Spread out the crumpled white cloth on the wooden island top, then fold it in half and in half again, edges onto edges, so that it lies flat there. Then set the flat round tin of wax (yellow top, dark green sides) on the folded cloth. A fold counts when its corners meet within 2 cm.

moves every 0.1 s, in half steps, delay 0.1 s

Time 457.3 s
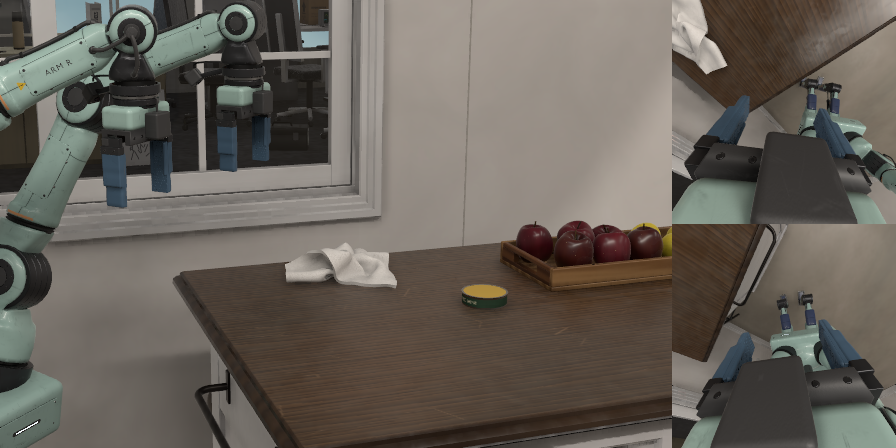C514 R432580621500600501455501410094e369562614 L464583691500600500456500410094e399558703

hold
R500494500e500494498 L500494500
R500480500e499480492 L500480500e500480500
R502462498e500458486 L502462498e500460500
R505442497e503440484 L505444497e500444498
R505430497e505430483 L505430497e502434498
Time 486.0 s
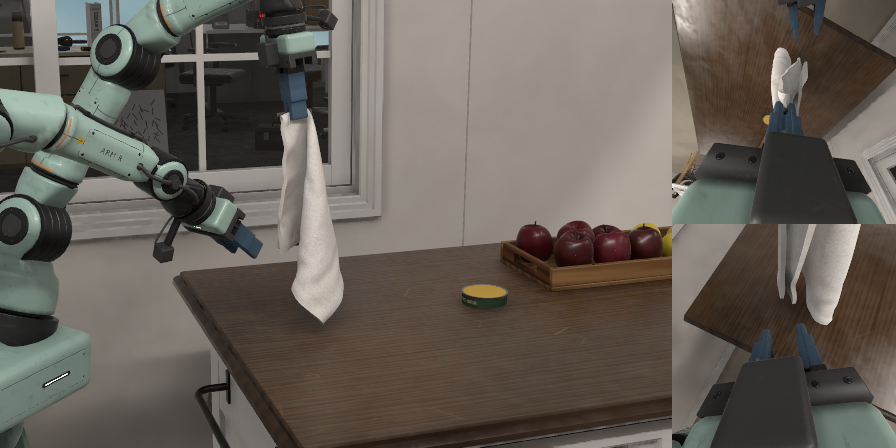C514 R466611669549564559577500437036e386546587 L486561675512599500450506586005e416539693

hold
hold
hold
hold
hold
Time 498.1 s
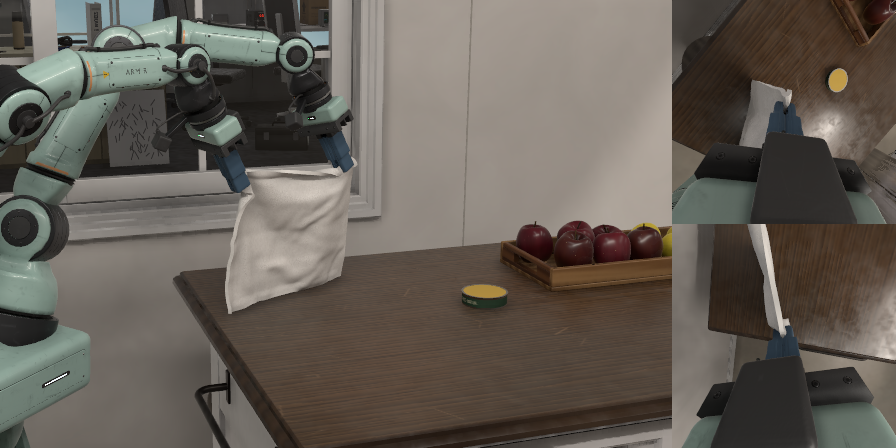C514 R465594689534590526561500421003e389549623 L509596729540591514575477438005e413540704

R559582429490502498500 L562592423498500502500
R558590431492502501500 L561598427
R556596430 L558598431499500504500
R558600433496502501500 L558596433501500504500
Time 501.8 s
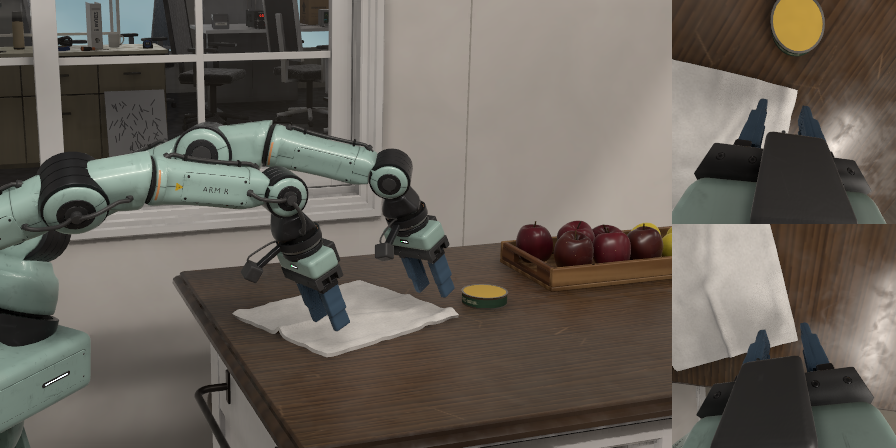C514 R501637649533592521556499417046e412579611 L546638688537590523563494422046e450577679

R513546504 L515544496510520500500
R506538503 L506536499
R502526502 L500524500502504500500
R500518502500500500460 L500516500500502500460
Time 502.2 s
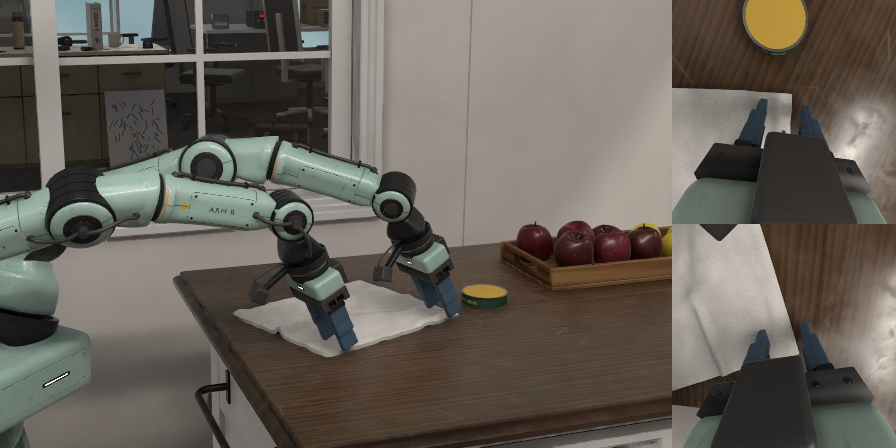C514 R504645650534592522553500415046e413582612 L549645687540588524553499415046e451580679

R500510500500500500460 L500508500500500500460
R498506500500500500468 L500504500500500500471
hold
hold
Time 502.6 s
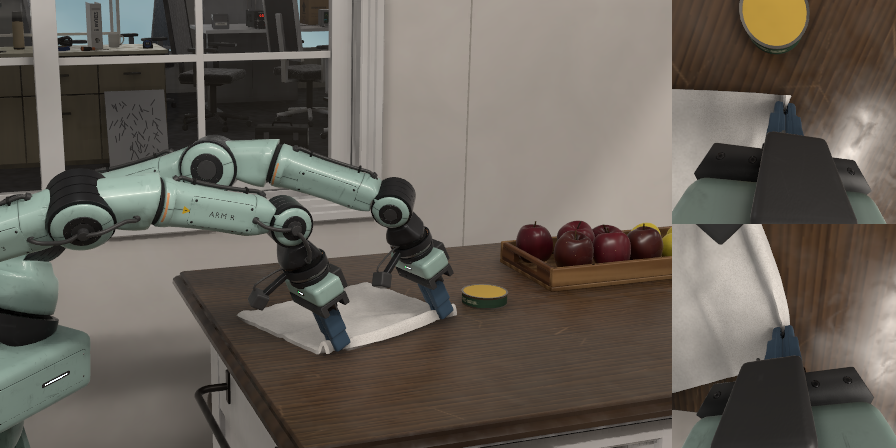C514 R504646650535591522553500415004e413582612 L549646688540588524553499415005e452580679

hold
R498496500 L498490500
R495482503 L495476503498500500500
R488460510496498499500 L488456508496498497500
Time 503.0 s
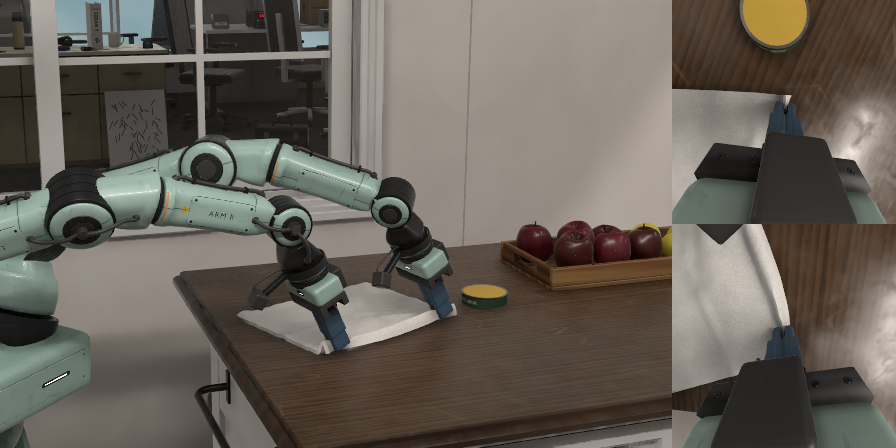C514 R503645650534591522553500415004e413582612 L548645688540588524553499415005e451579679

R480438521492498497500 L481438517492498497500
R467426537487496494500 L468426533489496494500
R457426550481494493500 L455424549483494491500
R447438564475492490500 L446438566478492488500
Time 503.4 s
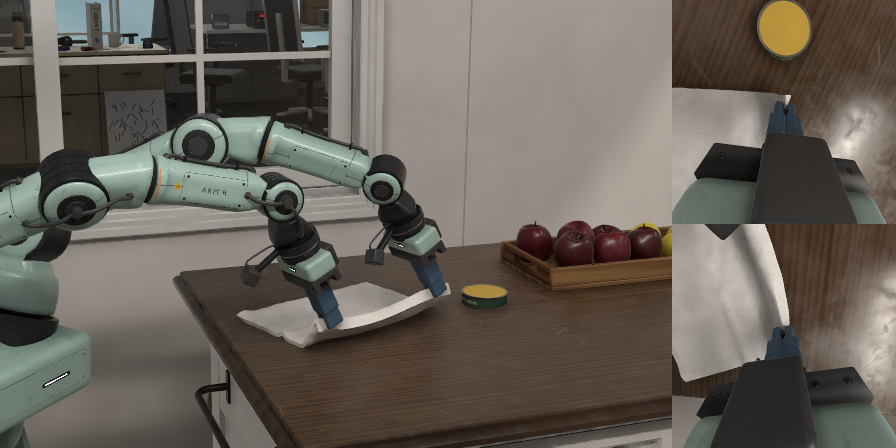C514 R499634655536591517555494417004e409573615 L544634692542588520554493416005e445567684

R439456575472492487500 L441456575474490485500
R433478582470492485500 L433478582470490485500
R433498586468490484500 L429496583470490485500
R433516584470490487500 L429516583470490485500
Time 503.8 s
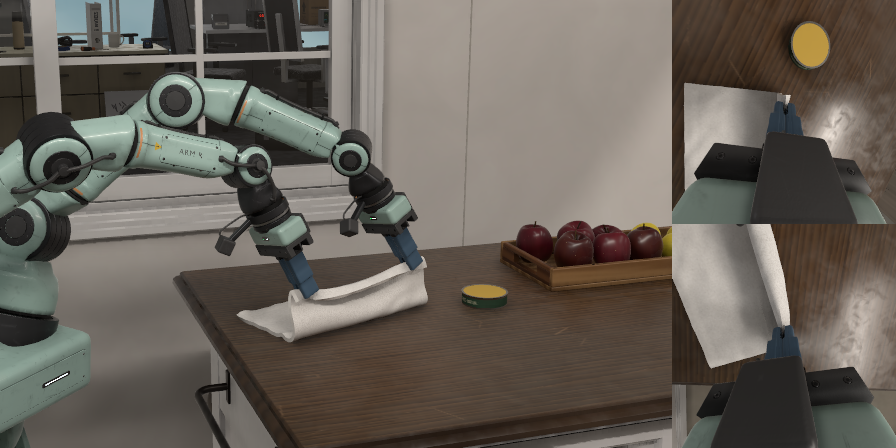C514 R488629668543590505558476422004e401562625 L533629705549587509558476422005e434553696

R434528578472490487500 L434532578472490485500
R442536569475492490500 L439542573476492488500
R447540562479494490500 L444544568482494489500
R454542553 L450542556489496494500
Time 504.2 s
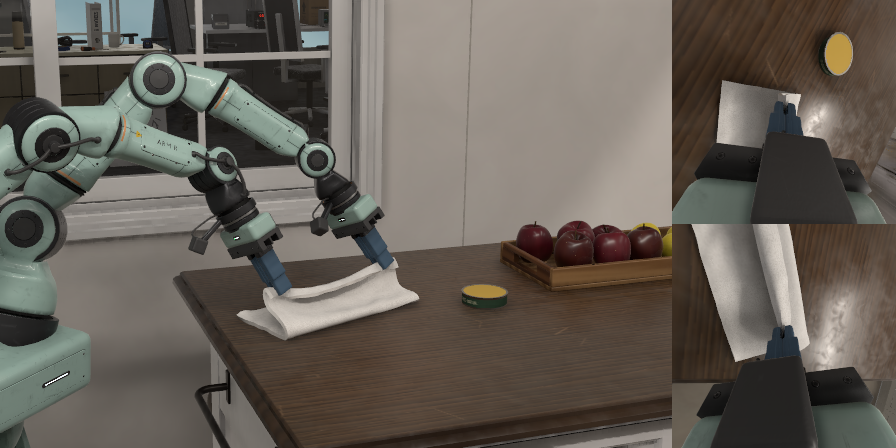C514 R478634680549587494559461429004e394561638 L523635717556583500559460429005e425549708

R462542546492498497500 L458542546492496497500
R472540534 L468538533
R480536523 L480536523
R488530512 L487528514
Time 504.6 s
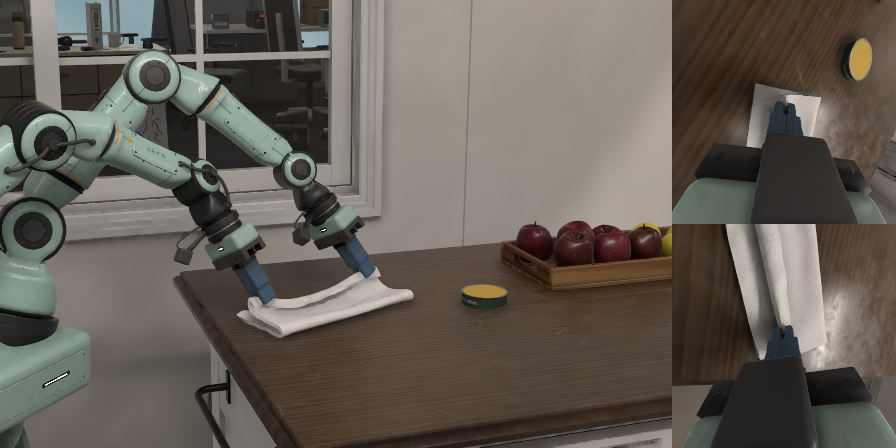C514 R472642687550586492559458431004e391563644 L516642724557582498559457432005e423550713

R493522503 L495520507
L495512503
hold
L500502500
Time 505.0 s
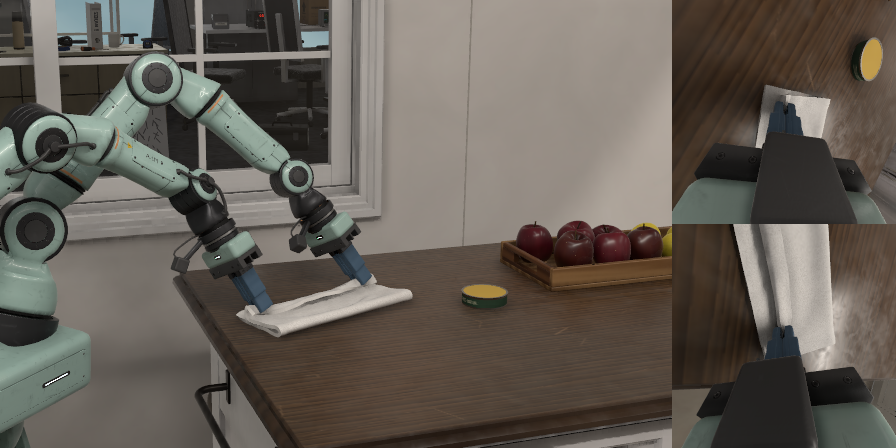C514 R471644687551586492559458431004e391563645 L516644724557582498559457431005e423551715

hold
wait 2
R502500500500500498514 L500498500500500498514
R502498500500500498522 L498496502500500498522
R500492500 L496492501
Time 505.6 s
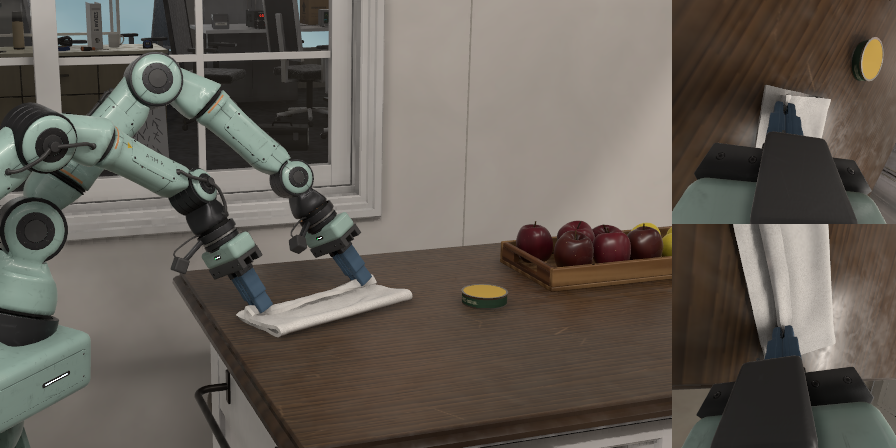C514 R472644687551586492559458431024e391563645 L516644724557582498559457431027e423550715

R496484501500500500509 L494484501500502500509
R488466498e492478485 L490470498502508500500
R477450490 L485456495504516501508
R472434471 L489450492510534502500
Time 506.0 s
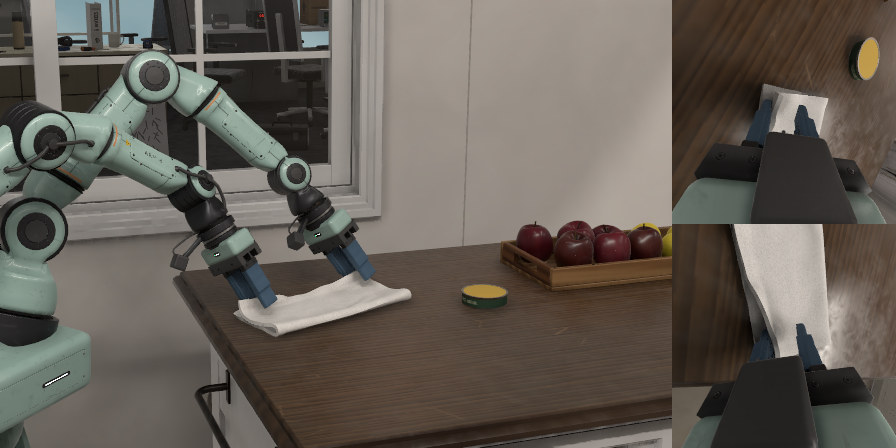C514 R471640687551586492559458431035e390560643 L515641725557582497557458430044e420548715

R468428450 L500452490514554502510
R467426432 L514462488519574505500
R466428415502504502500 L524474490521584506500e516534537
R461434398505510505500 L526486488522584504500
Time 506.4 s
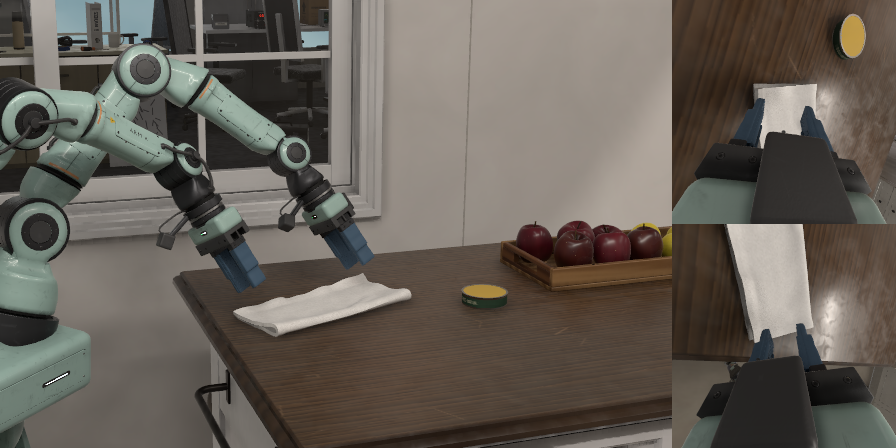C514 R466629679551585492559458431035e384549634 L515633723553584487533465412054e419549718

R455442383511516506500 L524496492520578503500
R451452372515522509500 L517502493518568503500
R448458365518526511500 L513506494516562503506
R445464357520530512500 L511508494514558502500
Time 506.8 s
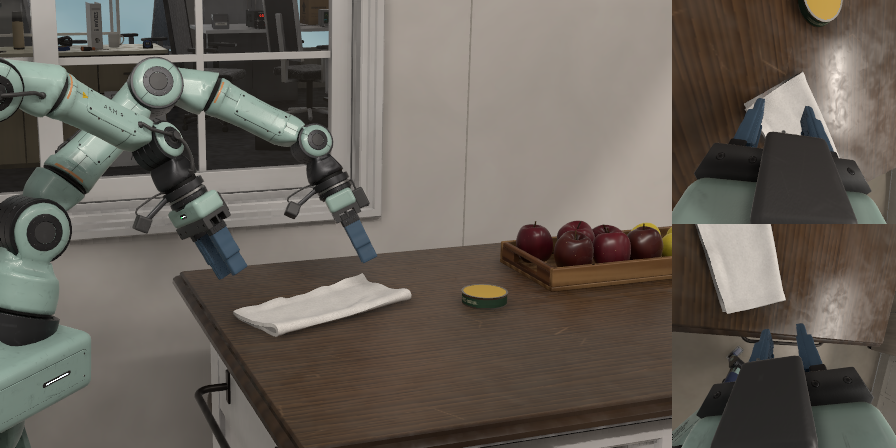C514 R459619659548588493554464424035e376538617 L518633721542587475493476403054e424557723

R444468353522532512500 L511510494514556502500
R444470351522534512500 L511510494514554502497
R448470353522534514500 L511510494514554502500
R446470355522534514500 L511510496514554502500
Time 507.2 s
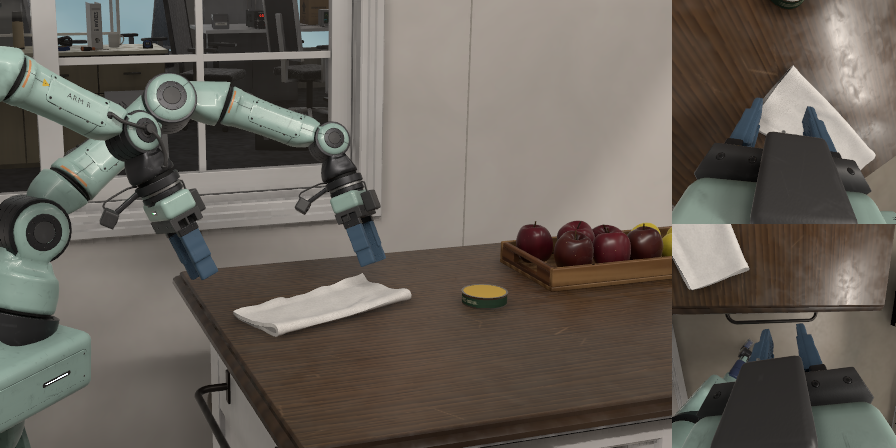C514 R450613635541591496541478412035e365532599 L520634720532590470462483409057e430564724

R444470354522532514500 L511512496514556502500
R443470358522532512500 L509512497514554502500
R448470365520530512500 L507510497514550502500
R458474391517524509500 L506508499512540502500
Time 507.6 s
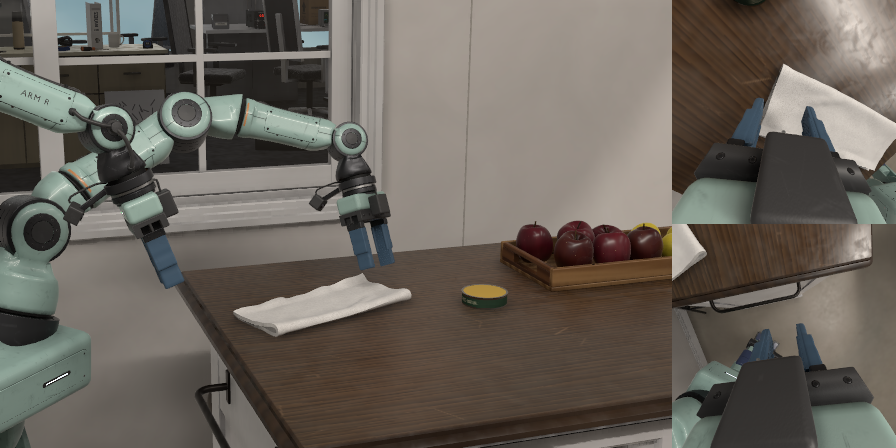C514 R441608611534594501525492403035e352531585 L522636720521593469436489424057e437573722

R469482422513518506500 L504506499508530501500
R481490454
hold
L502500500
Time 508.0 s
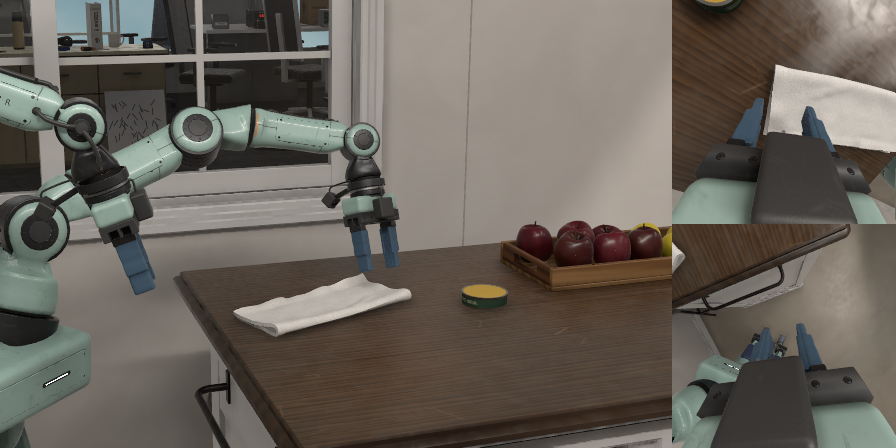C514 R436605598531595505515500401035e346531581 L522637719515594470424492436057e440577721

hold
R500500500
hold
L500504500
L500512500502500500500
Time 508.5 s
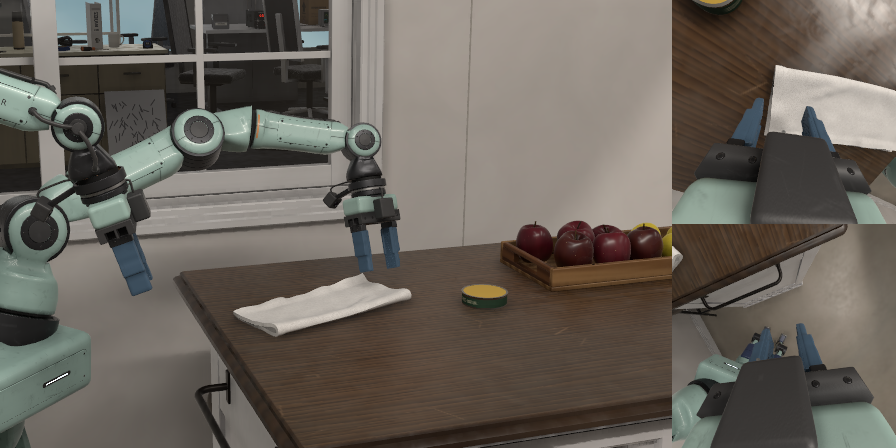C514 R436605598531595505515500401035e346531581 L522637719515594470424492436057e440577721

L500524502
L499536504
L499542506502498502500
L499540508
